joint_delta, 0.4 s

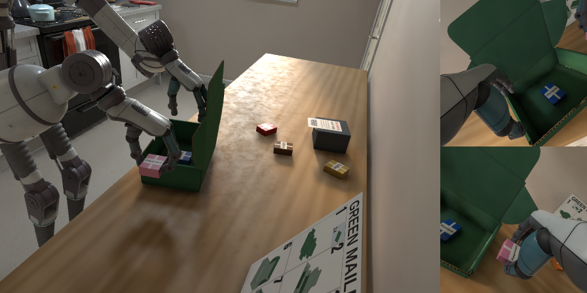R joints 42 35 -21 107 35 -79 16, 726 -245 976, 4 1 -100, 97 22 4, 45, tips 22 24 153, 29 90 155, 6 90 154. L joints 48 24 -42 115 14 -94 46, 670 46 969, 4 0 -100, -100 1 -4, 79, tips 21 -8 153, 30 -107 155, 6 -108 154. Torso joints 537. Base. Camera 1086 -781 1416, -29 80 -52, 92 38 7

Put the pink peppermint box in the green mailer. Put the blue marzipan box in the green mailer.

R512457462518451472541485t500514497i501490498m500495499 L459603560542601571431501t500499500i500500500m500500500 B500500500
